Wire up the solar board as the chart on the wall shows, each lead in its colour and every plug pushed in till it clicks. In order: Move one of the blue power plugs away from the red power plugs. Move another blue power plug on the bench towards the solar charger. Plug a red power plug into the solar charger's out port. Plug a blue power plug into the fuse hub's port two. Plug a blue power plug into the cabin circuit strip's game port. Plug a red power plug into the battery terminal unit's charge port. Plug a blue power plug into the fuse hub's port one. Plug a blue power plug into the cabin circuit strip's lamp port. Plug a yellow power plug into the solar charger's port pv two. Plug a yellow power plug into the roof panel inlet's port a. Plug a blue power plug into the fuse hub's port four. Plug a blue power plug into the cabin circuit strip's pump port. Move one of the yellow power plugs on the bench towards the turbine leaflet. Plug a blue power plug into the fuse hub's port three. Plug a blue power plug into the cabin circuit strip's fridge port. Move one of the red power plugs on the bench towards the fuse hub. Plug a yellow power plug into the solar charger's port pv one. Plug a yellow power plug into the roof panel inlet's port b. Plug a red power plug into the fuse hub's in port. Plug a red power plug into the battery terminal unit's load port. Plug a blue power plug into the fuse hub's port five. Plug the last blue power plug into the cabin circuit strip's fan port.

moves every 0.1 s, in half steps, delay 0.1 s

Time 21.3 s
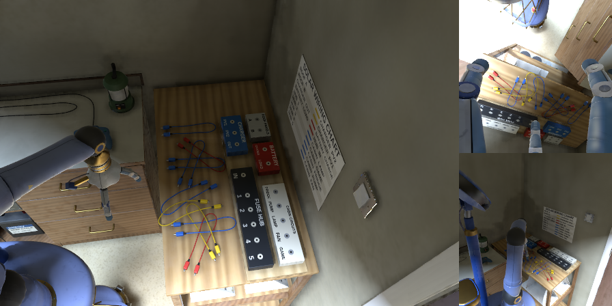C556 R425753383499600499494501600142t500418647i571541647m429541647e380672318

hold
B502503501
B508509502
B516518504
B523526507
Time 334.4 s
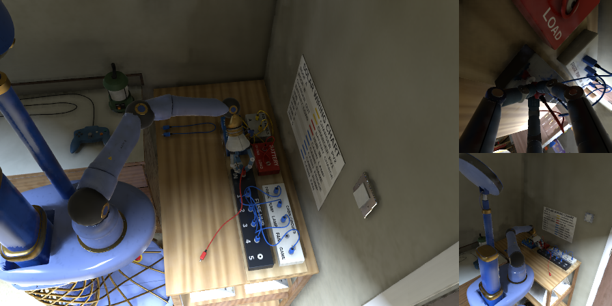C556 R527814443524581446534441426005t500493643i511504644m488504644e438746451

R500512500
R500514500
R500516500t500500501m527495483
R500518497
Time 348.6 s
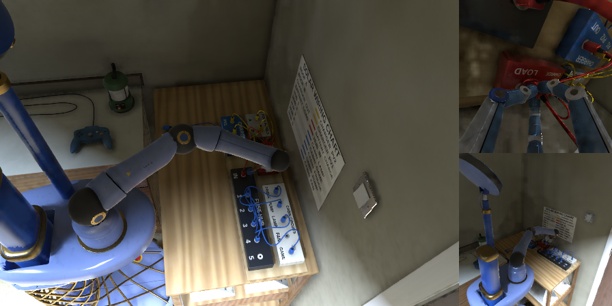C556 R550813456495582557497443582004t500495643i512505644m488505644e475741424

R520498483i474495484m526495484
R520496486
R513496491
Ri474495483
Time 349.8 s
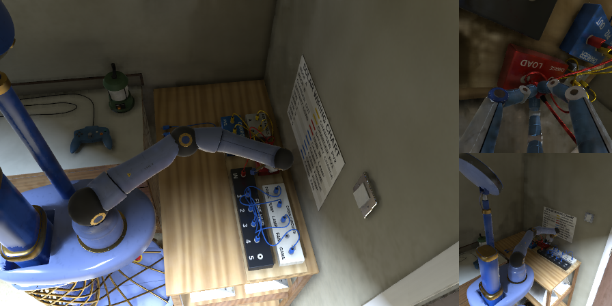C556 R553811455497584554495446584005t500495643i512505644m488505644e476741423

R493512505
R487508499
R480502497
R472498498i473496483
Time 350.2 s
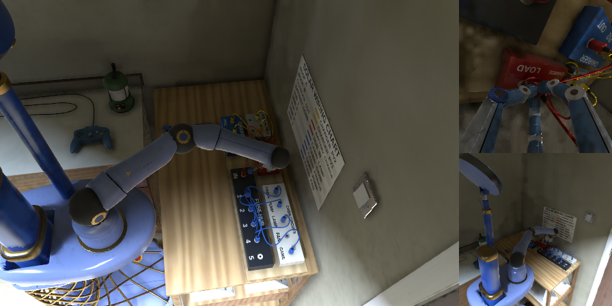C556 R550813455497584554495446584005t500495643i512505644m488505644e474740425

R466500497
R463498499
R462500502e471486525
R465500505e471492525
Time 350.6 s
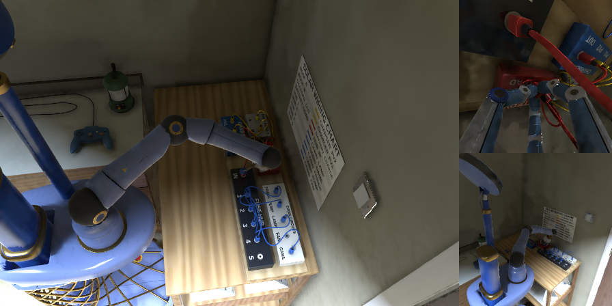C556 R542813455497584554495446584005t500495643i512505644m488505644e467735431

R466502507
R471506508
R477510506t500512493i478489486m522489486
R488508504
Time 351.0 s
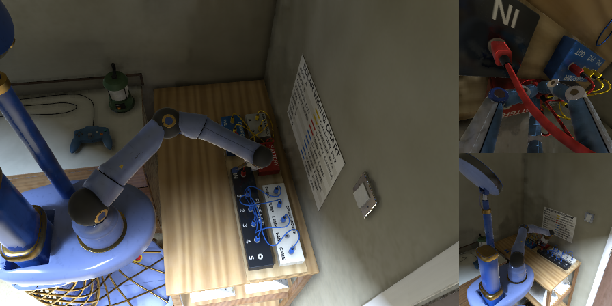C556 R537814457497584554495446584004t500495643i512505644m488505644e463734434

hold
hold
hold
Rt500510494i479491487m521491487
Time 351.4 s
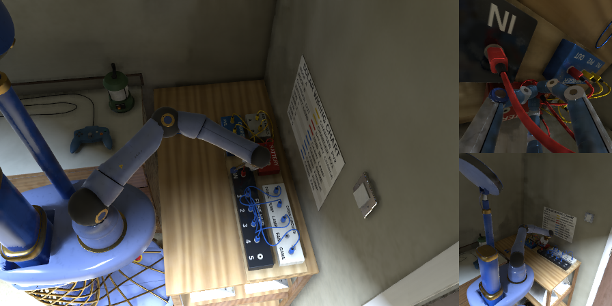C556 R536815457497584554495446584004t500496643i512504645m488504645e462734435

hold
hold
R504490499i480491488m520491488
R510480500t500509495
R514474500
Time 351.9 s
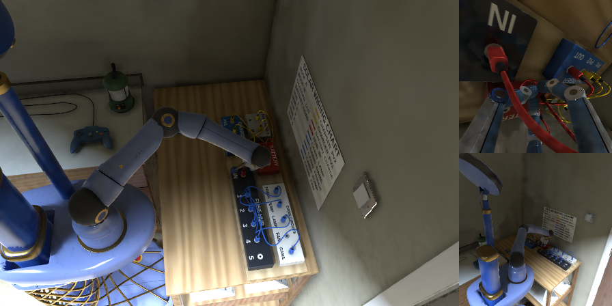C556 R536813457497584554495446584004t500496643i512504645m488504645e463733434

R516472498
R529474492
R542480487t500509495i481492489m519492489
R552494483t500508495
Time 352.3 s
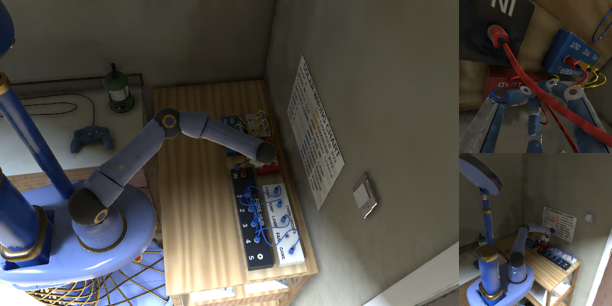C556 R540808456497584554495446584004t500496643i512504645m488504645e465733432

R554506483i482493489m518493489
R547514486m518493490
R535516490t500507496i483493490
R521514495
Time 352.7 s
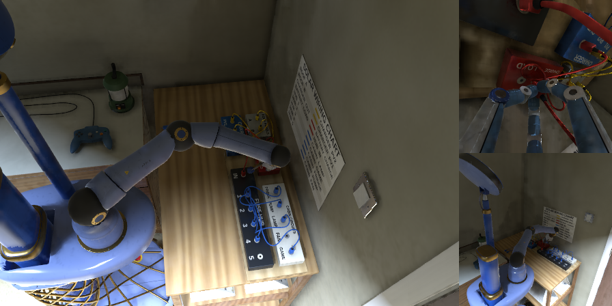C556 R551809453496585553495447584004t500496643i512504645m488504645e475738424

R510508497
R504504499
Rm517493490
hold
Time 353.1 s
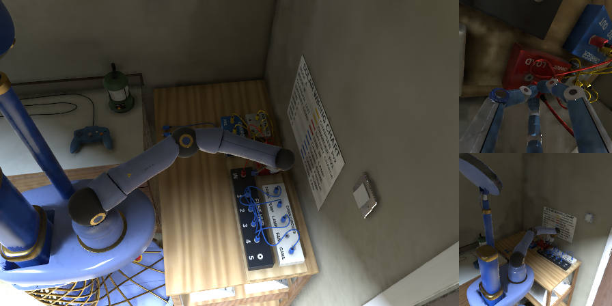C556 R554811453497584554495446584004t500495643i512504645m488504645e477741421

hold
Rt500509494i481492488m520492488
Rt500512493i478490485m523490485
Ri477490485
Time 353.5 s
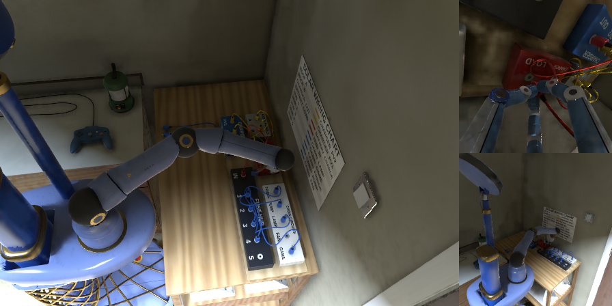C556 R554811453497584554495446584004t500496643i512504645m488504645e477741421

R499500498t500512493
Ri477490484m523490484
hold
hold
R500502500
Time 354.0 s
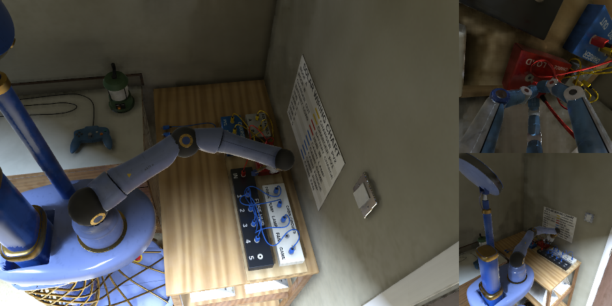C556 R554811452497584554495446584003t500496643i512504645m488504645e477741421

R500504500497500502500
R500506500
R500506500
R498506501
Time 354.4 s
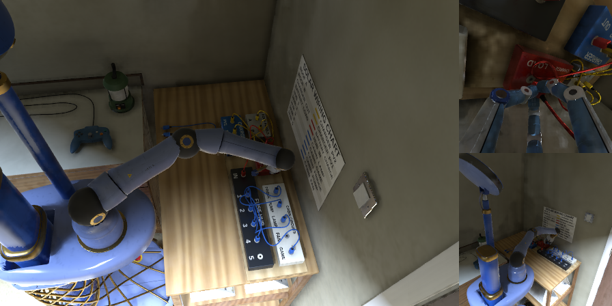C556 R554813452496585552496447585003t500496643i512504645m488504645e478742421

R498506501
R500506500
R500508500
R500510500
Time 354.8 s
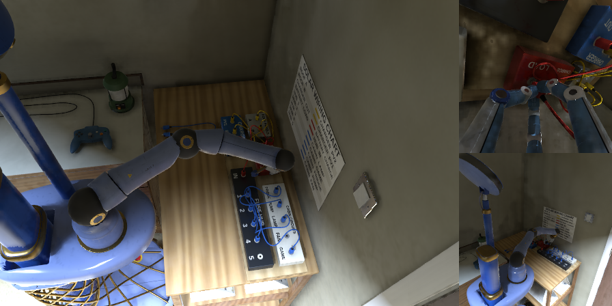C556 R554814452496585553496447585003t500496643i512504645m488504645e478742421

R500512500
R500514500
R498514501
R498516501
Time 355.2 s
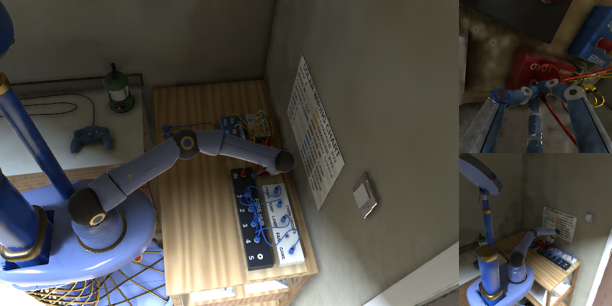C556 R554815452496585553496447585003t500497643i512504645m488504645e478743421

R500518503
R500516503
hold
R500512503t500509494i476489484m524489484
